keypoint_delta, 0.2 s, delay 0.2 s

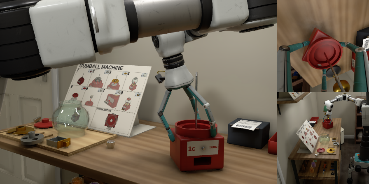R 160 259 915, 28 96 6, 95 -28 13, 120, tips 0 -60 200, 52 40 200, -60 42 199. Base. Camera 359, 0 15 99, 100 0 0

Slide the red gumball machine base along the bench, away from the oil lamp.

R463501524514495504484504510t500529499i455465493m553462493
